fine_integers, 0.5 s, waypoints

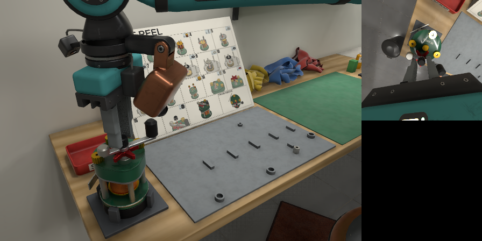R 785 335 172, 0 0 -100, -4 -100 0, 25. Camera 579 667 409, 26 -83 -49, -96 -29 -2
78526,33486,17157,31401,-674,-17,2472

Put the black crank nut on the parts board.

78467,33683,17757,28793,-12477,7,2529
